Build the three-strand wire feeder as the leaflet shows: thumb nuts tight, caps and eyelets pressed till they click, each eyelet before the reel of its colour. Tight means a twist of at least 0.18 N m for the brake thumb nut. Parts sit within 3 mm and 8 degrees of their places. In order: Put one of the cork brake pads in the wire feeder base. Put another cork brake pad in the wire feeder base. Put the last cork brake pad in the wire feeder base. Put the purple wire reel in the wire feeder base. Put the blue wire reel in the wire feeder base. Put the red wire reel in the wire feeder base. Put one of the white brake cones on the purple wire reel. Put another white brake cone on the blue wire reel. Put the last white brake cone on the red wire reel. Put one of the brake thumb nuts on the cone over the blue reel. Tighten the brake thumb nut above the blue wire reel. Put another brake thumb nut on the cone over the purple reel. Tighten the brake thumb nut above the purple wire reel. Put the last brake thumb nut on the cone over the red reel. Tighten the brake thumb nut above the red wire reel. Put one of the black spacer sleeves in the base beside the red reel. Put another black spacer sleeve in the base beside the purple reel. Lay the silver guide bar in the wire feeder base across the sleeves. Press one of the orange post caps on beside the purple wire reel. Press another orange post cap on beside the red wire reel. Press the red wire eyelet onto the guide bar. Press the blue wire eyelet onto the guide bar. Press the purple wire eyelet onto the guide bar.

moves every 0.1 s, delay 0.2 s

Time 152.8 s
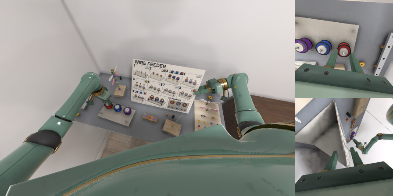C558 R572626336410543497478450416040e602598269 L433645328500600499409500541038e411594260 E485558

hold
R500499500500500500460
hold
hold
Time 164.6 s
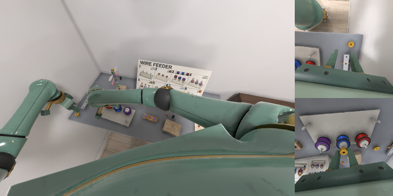C558 R450642323506594534402500518024e519581298 L388641314500600499409500541038e388587242 E485558

R500506500
R500506500
R500504500
hold
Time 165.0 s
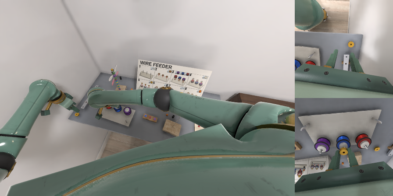C558 R450644324506594534402500518024e518581297 L388641314500600499409500541038e388587242 E485558

hold
R500503500500500500516
hold
hold
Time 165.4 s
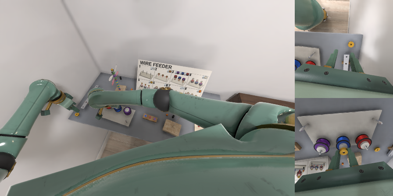C558 R450644324506594534402500518024e518582297 L388641314500600499409500541038e388587242 E485558

hold
R500499499499500500500
R500499499494500501500
R500499499488500503500
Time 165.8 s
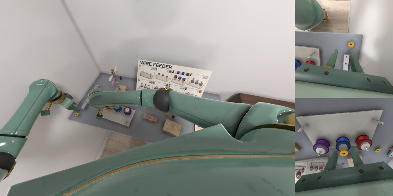C558 R450645324506594534402500518040e518582297 L388641314500600499409500541038e388587242 E485558

R500500500484500503500
R500501499483500503500
R500501498484500503500
R500500499487500502500
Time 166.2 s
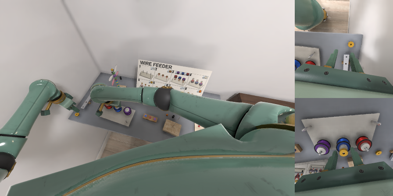C558 R450645323504598519402500518040e518581298 L388641314500600499409500541038e388587242 E485558

R500500500493500501500
R500500500
hold
R500499499500500501460
